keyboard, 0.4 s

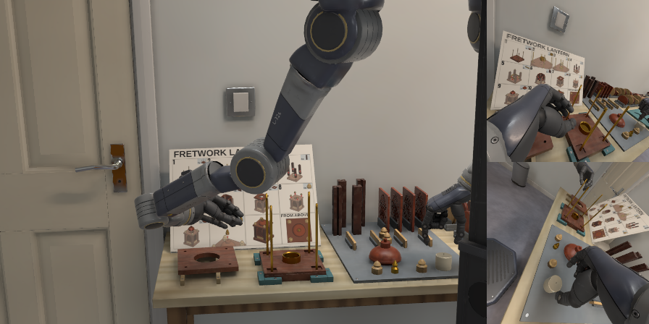R 475 504 1377, 0 100 0, -98 -1 20, 36, tips 15 11 125, 15 82 126, 6 43 74, -10 40 66, -21 39 60. L -27 435 1368, 86 49 13, 2 22 -98, 11, tips 15 -34 124, 21 -60 126, 4 -60 125, -12 -60 122, -28 -62 109. Base. Camera 581, -1 21 98, 100 3 0

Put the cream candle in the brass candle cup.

R> d6 f4 L> x1
